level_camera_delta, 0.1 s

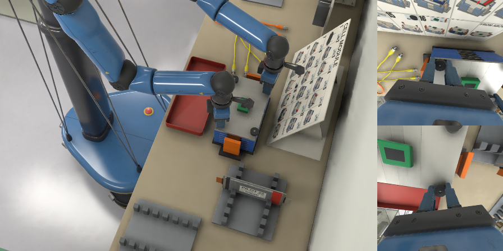R 81 1553 879, 0 100 0, 3 0 -100, 28. L 254 1552 1010, 0 100 0, -42 0 -91, 27. Base. Camera 1677, -1 87 48, 100 2 0

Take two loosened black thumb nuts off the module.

R500500500500498500472 L500500501500498500474 B500500500
